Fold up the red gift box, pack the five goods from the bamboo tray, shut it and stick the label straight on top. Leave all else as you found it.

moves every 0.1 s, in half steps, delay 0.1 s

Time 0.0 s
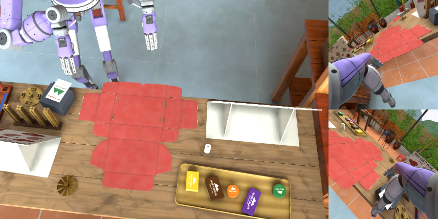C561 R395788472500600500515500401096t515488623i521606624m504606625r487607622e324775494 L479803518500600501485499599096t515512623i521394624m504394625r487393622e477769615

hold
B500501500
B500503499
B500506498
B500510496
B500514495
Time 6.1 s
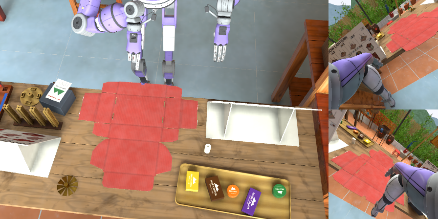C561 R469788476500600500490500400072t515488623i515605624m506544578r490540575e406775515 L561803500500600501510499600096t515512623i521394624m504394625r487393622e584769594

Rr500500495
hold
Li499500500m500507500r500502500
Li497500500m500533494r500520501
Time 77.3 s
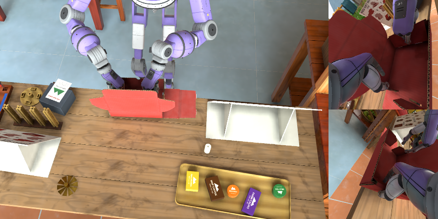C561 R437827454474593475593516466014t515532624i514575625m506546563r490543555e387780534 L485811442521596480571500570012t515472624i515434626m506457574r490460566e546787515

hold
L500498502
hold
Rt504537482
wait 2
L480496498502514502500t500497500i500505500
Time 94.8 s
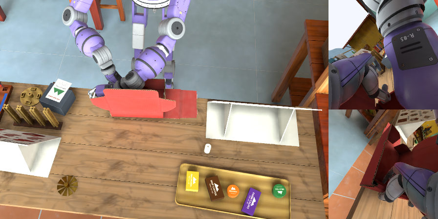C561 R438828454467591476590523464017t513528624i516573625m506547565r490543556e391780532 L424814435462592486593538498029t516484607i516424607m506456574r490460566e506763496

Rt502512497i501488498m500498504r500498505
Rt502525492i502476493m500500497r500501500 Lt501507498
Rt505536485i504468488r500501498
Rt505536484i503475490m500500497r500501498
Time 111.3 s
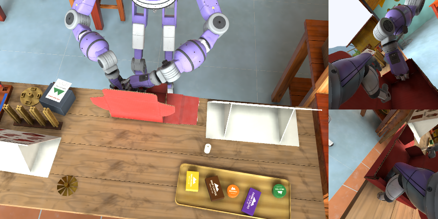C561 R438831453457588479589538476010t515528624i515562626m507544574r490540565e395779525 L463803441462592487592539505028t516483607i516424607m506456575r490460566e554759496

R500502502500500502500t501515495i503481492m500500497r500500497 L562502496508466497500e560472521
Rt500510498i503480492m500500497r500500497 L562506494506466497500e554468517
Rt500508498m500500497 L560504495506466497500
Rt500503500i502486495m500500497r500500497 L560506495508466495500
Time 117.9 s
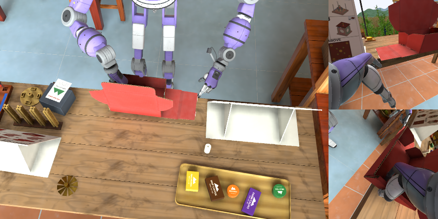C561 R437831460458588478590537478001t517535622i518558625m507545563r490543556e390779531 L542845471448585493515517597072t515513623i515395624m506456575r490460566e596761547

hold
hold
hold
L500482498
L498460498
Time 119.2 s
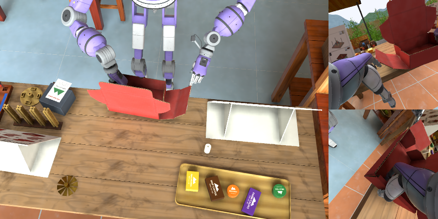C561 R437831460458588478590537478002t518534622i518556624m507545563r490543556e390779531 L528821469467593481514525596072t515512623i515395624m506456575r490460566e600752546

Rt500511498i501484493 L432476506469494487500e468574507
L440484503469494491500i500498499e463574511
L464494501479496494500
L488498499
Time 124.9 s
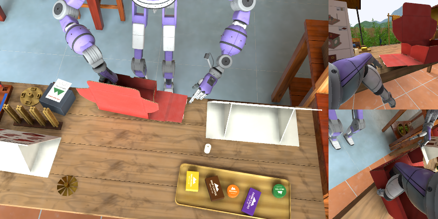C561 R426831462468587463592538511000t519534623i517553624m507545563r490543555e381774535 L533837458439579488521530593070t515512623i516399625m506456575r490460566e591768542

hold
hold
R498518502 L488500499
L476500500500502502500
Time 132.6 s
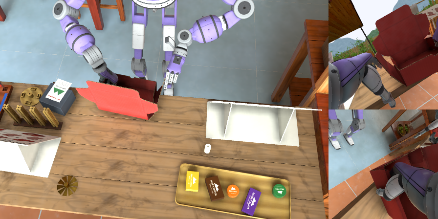C561 R426831462468587463592538511000t521533623i517552623m507545563r490543555e381774535 L502816462475588461519545587069t515512623i515401625m506456575r490460566e587762525

Li500502500
Li500500499
Li501498499
hold
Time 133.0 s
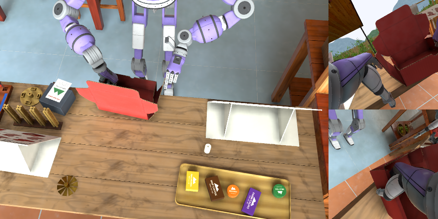C561 R426831462468587463592538511000t521533623i517552623m507545563r490543555e381774535 L502816462475588461519544587067t515512623i515404626m506456575r490460566e587762525

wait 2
Li500501500
Li500501501
Li500492498
hold
Li500494498
hold
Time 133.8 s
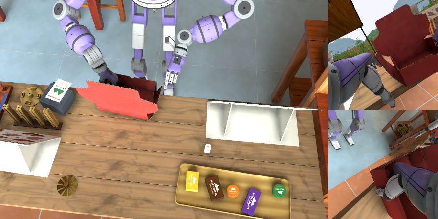C561 R426831462468587463592538511000t521533623i517552623m507545563r490543555e381774535 L502816462475588461519544587071t515512623i516396624m506456575r490460566e587762525

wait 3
Li500499500
hold
hold
L486494497492502499500
L463486493478506498500
L449486493473498494500e460540481
L449490494481482490500e441550473
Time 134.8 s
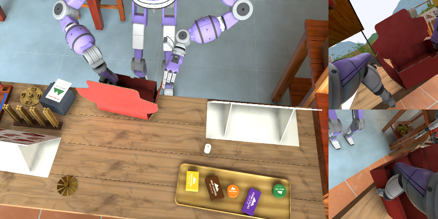C561 R426831462468587463592538511000t521533623i517552623m507545563r490543555e381774535 L498814462475585454522551583072t515512623i515394624m506456575r490460566e585765525

L449492494487478489500e433552472
L451496494491482491500e436546476
L455500488495498494500i500501500e456524476
L454502480502518496500i500502500
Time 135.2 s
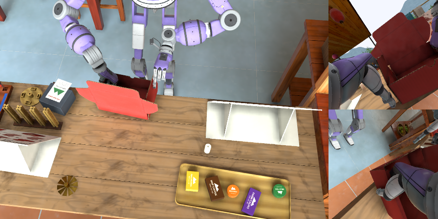C561 R426831462468587463592538511000t521533623i517552623m507545563r490543555e381774535 L488812460487580442515559579072t515512623i515394624m506456575r490460566e572775519

L460506477510528495500i500502500
L466508481518526494500i501502501
L474510484525524492500i502503501
L481510488527522490500i503505502
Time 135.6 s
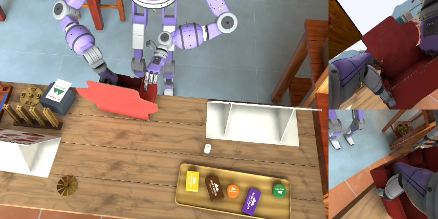C561 R426831462468587463592538511000t521533623i517552623m507545563r490543555e381774535 L480813456482584449529554579071t515513623i513396623m506456575r490460566e569772514

L487510489527518488500i503506502
L487512491529516485500i503505502e488456461
L489516491529512485500i502504501e482458459
L493518491531506483500i502504501
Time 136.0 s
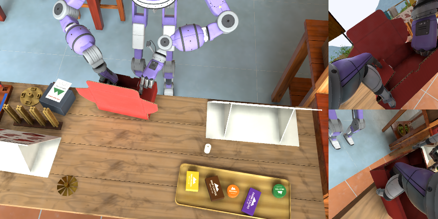C561 R426831462468587463592538511000t521534623i517552623m507545563r490543555e381774535 L476816455484594470544534583069t515513623i515401625m506456575r490460566e567764506

L495518490531500483500i501503501
L499518488531494485500t499497501
L503520488529488485500
L507520487527482486500i500502500
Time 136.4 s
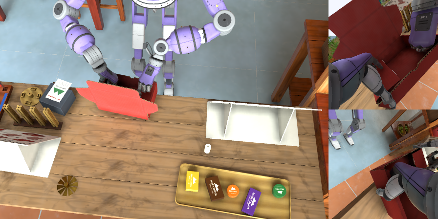C561 R426831462468587463592538511000t521533623i517552623m507545563r490543555e381774535 L476818454494599491548511587070t515515622i516403626m506456575r490460566e562758499

L511518489521488488500t500494502
L515514491513500493500t499493502i499501500
L519510492504512498500t499492502
L526510494498524498500t497492502
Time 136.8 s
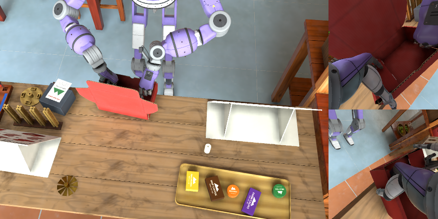C561 R426831462468587463592538511000t521534623i517552623m507545563r490543555e381774535 L477821454502600505543494590071t517515622i517403626m506456575r490460566e558756496

L531508487494530501500e533482509
L534510479492532505500t496493502i498503500e535480511
L528508479492522505500t496494502
L517506488496508500500t496496501i497504501
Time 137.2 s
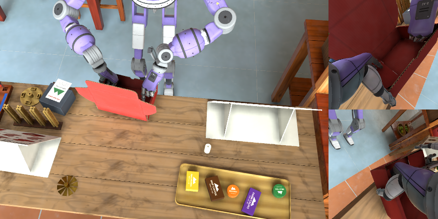C561 R426832462468587463592538511000t521534623i517552623m507545563r490543555e381774535 L482821452501600501561499579067t517511623i517401626m506456575r490460566e564752497

Lt499500500i497504501
Lt500501500
Lt500502499
Lt500502499i497503500
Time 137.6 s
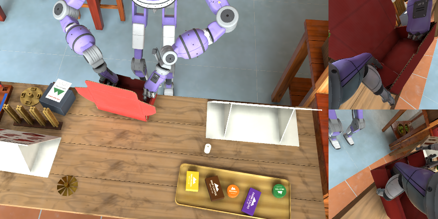C561 R426832462468587463592538511000t521534623i517552623m507545563r490543555e381774535 L483821451500600499564501576064t514509624i516403626m506456574r490460566e565752498

L507506493500504498500t501498500i498506500
L511508485496520498500t501497501i499504499
L514510479494530501500
L516512478492532501500i499504500
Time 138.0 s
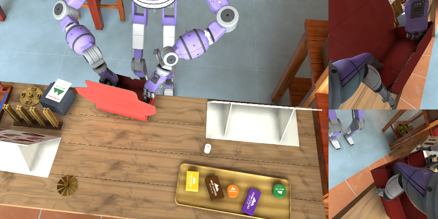C561 R426832462468587463592538511000t521534623i517552623m507545563r490543555e381774535 L484822449500600498570502571065t515511623i516405626m506456574r490460566e565751498

L514514481492534499500i499506500
L511514483492534497500t500501500i499506500
L509514485492532497500t500490502i499508500m500500501r500500499
L507514487492534497500i499506501m500500499r500500498e489482489
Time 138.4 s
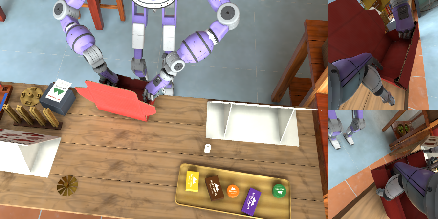C561 R426832462468587463592538511000t521534623i517552623m507545563r490543555e381774535 L485822446498600491586506550061t515509624i516409625m506457573r490460566e565746496

L507514489490534495500t500490502i499507501e489490491
L505514491490534495500t500495500i500507500m500499499r500500498e492506497
L503514494491534495500
L501514494493534493500i500505500
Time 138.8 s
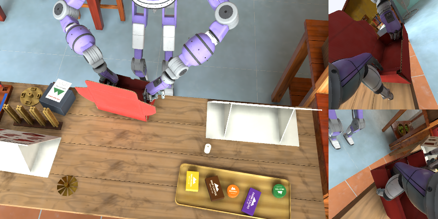C561 R426832462468587463592538511000t521534623i517552623m507545563r490543555e381774535 L485822443496598483596509526048t515498626i515413626m506457571r490460564e564744495

L500514496493534493500t500497500i500506500m500500501
L498514498491534491500t500497500i500507500
L498514502493532487500t500497500
L497514508494528478500t500497500i500506500
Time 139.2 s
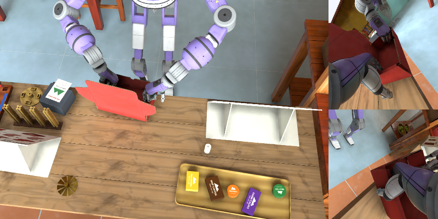C561 R426832462468587463592538511000t521534623i517552623m507545563r490543555e381774535 L485823442494597477600506500044t515495626i515416625m506457569r490460563e562748495

L493516513494526472500i501506500
L493516513493526468500t500497500i501506500e466474477
L497514510496520474500t500497499i501506499
L503512506499510486500t500497499
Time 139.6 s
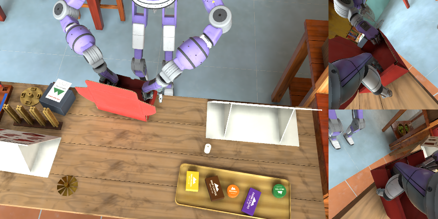C561 R426832462468587463592538511000t521534623i517552623m507545563r490543555e381774535 L483823443505596471597489481039t515492626i515420625m506457569r490460563e556745491

Lt500497499i500506500
Lt500495500i501508500
Lt500495500i501509500
Lt500495499i501510499
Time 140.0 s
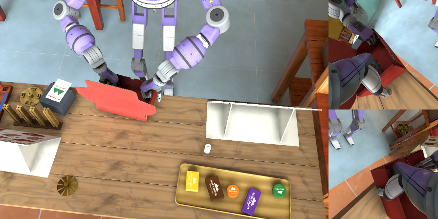C561 R426832462468587463592538511000t521534623i517552623m507545563r490543555e381774535 L483824444509595470596483477033t515488625i515422625m506456570r490460563e554744490

Lt500495499i501510499
Lt500495499i501510499
Lt500496500i501510499
Lt500496500i501509499
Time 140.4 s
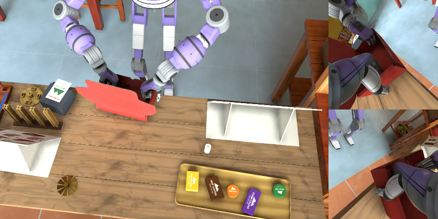C561 R426832462468587463592538511000t521534623i517552623m507545563r490543555e381774535 L483824444509595470596483476024t515481624i515428625m506456570r490460563e554744490

Lt500497500i500509499
Lt500496500i500510499
Li501510498
Lt500496499i501510498
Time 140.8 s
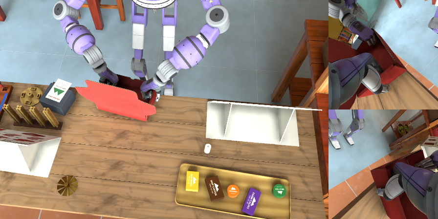C561 R426832462468587463592538511000t521534623i517552623m507545563r490543555e381774535 L483824444509595470596483476018t515477624i515431626m506456570r490460563e554744490

hold
Lt500497499i501509498
Lt500499500
hold
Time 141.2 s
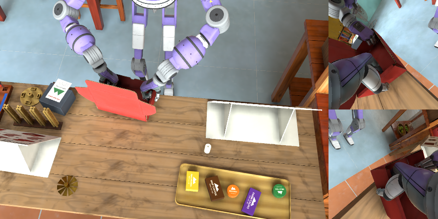C561 R426832462468587463592538511000t521534623i517552623m507545563r490543555e381774535 L483824444509595470596483476013t515473623i515434625m506456570r490460563e554744490

hold
L504508500497508486500
L502512500494516476500
L500512498494518472500t500499500i501508499
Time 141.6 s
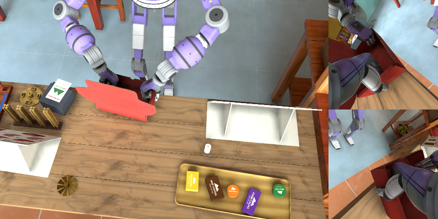C561 R426832462468587463592538511000t521534623i517552623m507545563r490543555e381774535 L483824444512594469594479474012t515473623i515435625m506456570r490460563e553743489

L502510498494516472500i501507499
L504514500496510480500
L508518499497506486500t500499500
L510520497499504492500
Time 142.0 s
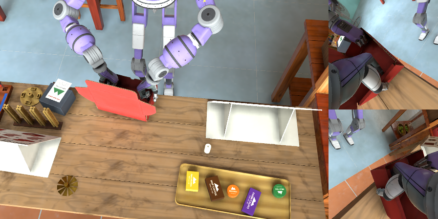C561 R426832462468587463592538511000t521534623i517552623m507545563r490543555e381774535 L481825444523590462586463465010t516472623i515438625m506457571r490460563e546741487

L510520497499504492500
L510524497499504492500
L510524499499504492500
Lt500495499i501507498
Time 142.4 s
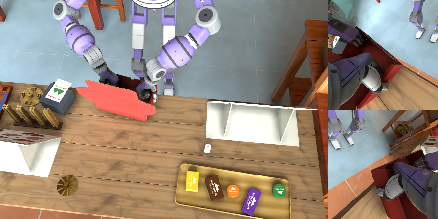C561 R426832462468587463592538511000t521534623i517552623m507545563r490543555e381774535 L481826444525588460584460463012t516474624i515437625m506457571r490460563e544741486

Lt500493499i501508498m500500499r500499499
Lt500492499i501509498
Lt500491498i501510497
Lt500491498i502512497m500500499r500500499
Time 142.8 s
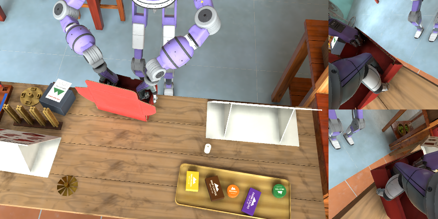C561 R426832462468587463592538511000t521534623i517552623m507545563r490543555e381774535 L481827444525588460583459462012t516474623i515437625m507456570r490459562e543742486

hold
Lt500490498i502514496m500500499r500500499
Lt500489497m500500499
Lt501488497i503515495m500500499r500500499
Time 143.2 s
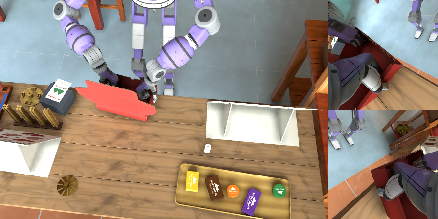C561 R426832462468587463592538511000t521534623i517552623m507545563r490543555e381774535 L481827444525588460583459462010t516472623i515438624m507456569r490459561e543742486

Lt501487497i503515495m500500499
hold
Lt501486496i502515494m500500499r500499499
hold
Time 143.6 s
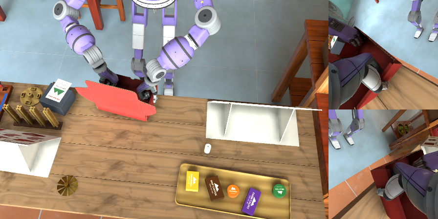C561 R426832462468587463592538511000t521534623i517552623m507545563r490543555e381774535 L482827443525588460583459462006t516470623i517442624m507456568r490459560e543742486

Lt501483495i503517494m500499499
Lt501483495i503516494m500499499r500500499
L504508502t501482494i503516494
Lt502480493i503519492m500500499
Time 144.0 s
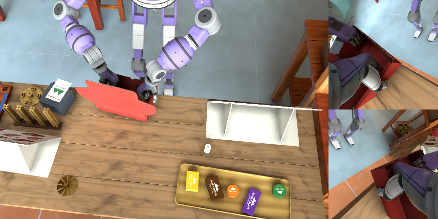C561 R426832462468587463592538511000t521534623i517552623m507545563r490543555e381774535 L482828443526588460583458462001t516467622i517446623m507456567r490458560e543742486

Lt502478492i503520491r500500499
L506506501t502477491i503521490m500500499
L508504499
L508500499t502476490i504523489m500500499
L508498499t502475489i505524488r500499499
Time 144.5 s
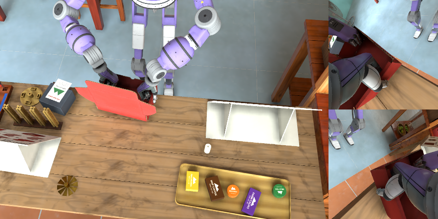C561 R426832462468587463592538511000t521534623i517552623m507545563r490543555e381774535 L482827444525588460583459462001t516466623i516445624m507456566r490458558e543742486

L506500497t502475489i505526487m500500499
L506502497500500496500t502474488i505527485m500500499
hold
Lt502472487i506529484m500500499r499500499
hold
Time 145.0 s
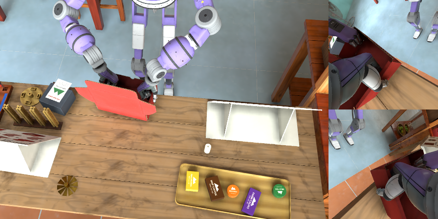C561 R426832462468587463592538511000t521534623i517552623m507545563r490543555e381774535 L482827444525588460582459461000t517465622i516445624m507455564r490457557e544741486

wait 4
R496510502
R496504504 L504504498
R496504504 Li506530483m500499499r500500499
hold
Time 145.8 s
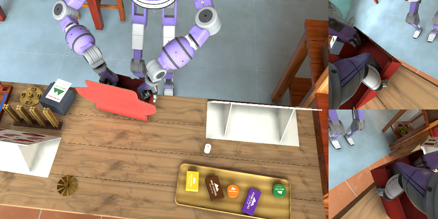C561 R426831462468587463592538511000t522534623i517552624m507545563r490543555e381774535 L482827444525588460582459461000t517465622i516445624m507455564r489457556e544742486

R496504502
Lt503471486
hold
B502496503
B507489509
B512482516
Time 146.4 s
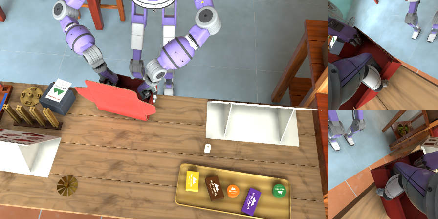C561 R426831462468587463592538511000t522534623i517552624m507545563r490543555e380774534 L482827444525588460583459461000t517465622i517445624m507454563r489457555e543741486

B516476521
B518471525
B520469528
B521468528
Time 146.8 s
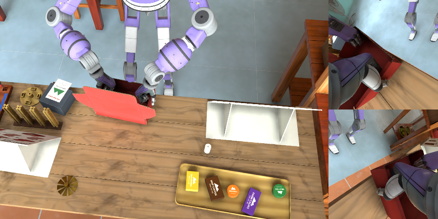C561 R423831453470587461591538517000t522534623i517552624m507545563r490543555e373774523 L480827438528588462585459466000t517465622i517445624m507454563r489457555e539742485

B520469527
B518473524
B515478520
B511483515
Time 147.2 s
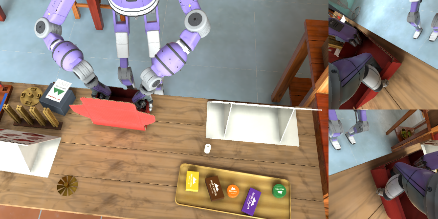C561 R419831441474587459589538524000t522534623i517552624m507545563r490543555e364774507 L477827431531588464587459473000t517465622i517445624m507454563r489457555e532742482

B506490508
hold
hold
R502500500500500500500 L502500500500500500500 B500500500
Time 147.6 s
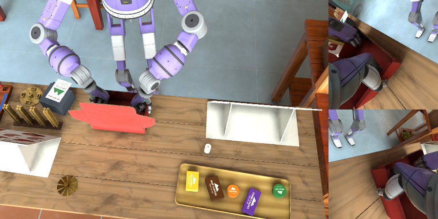C561 R418831437475587458588538527000t522534623i517552624m507545563r490543555e361774500 L476827428532588465588459476000t517465622i517445624m507454563r489457555e530742481

hold
R498500500
hold
hold
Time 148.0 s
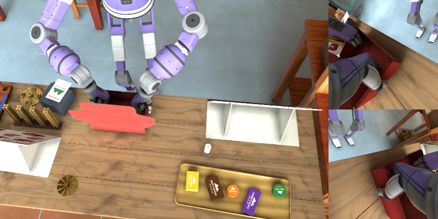C561 R418831437476588458589537527000t522534623i517552624m507545563r490543555e361774501 L477827428531589466588460476000t517466623i517446624m507454563r489457555e530742481

hold
Rt498528488i505474485
Rt498512496i502488495
Rt500499500i500501500
Rt500499500i500501500
Rt500499500i500501500
Rt500498500i500501500
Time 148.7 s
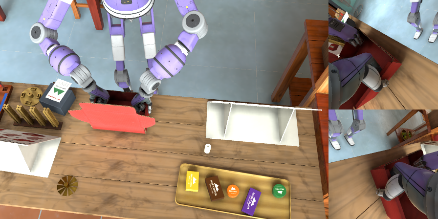C561 R418831437475588458589538527002t523532624i516554624m507545563r490543555e361774501 L477827428531589466588460476000t517466623i517446624m507454563r489457555e530742481

Rt499496500i499505500r500500501
Rt496492500i499512500m500501503r500498505
Rt494494501i498514501m500498507r500499505
Rt495498501i499512501m499498508r500499505
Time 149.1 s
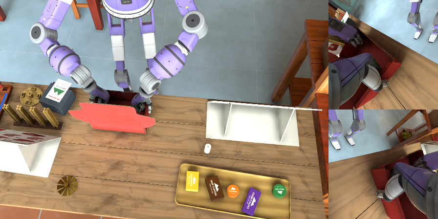C561 R418831437475587458589538527010t521528624i516560624m507546563r490543557e361774501 L477827428531589466588460476000t517466622i517446624m507454563r489457555e530742481

R500500500t496500501i499509501m499499504r500499505
R500482500t498501500i500508501m500501503r500499505
R498458500i500507501m500500502r500499504
R500434496i500502500m500500502
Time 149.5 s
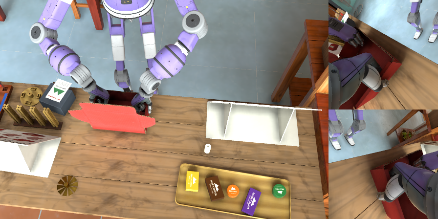C561 R418830437475587458588538527018t516525625i515572625m506544571r490541564e361774500 L477827428531589466588460476000t517466623i517446624m507454563r489457555e530742481

R503424494500502498500i500498500m500499503
R503440492503508490500t499501500i500501500
R505466492508512479500t500514497i501488498m500500499r500500499
R503484490510516473500t502523493i503477494m500500497r500500497
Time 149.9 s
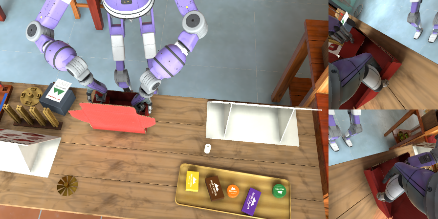C561 R419815436477588459590535525018t515526625i515575625m506543574r490540566e359769498 L477827428531589466588460476000t517466623i517446624m507454563r489457555e530742481

R503488488508516473500t503526490i504472491m500500497
R503488488508516473500t499489502i499505502m500500502r500500501
R503488488506516474500m500500502
R503488488506516474500i498512504m500500502
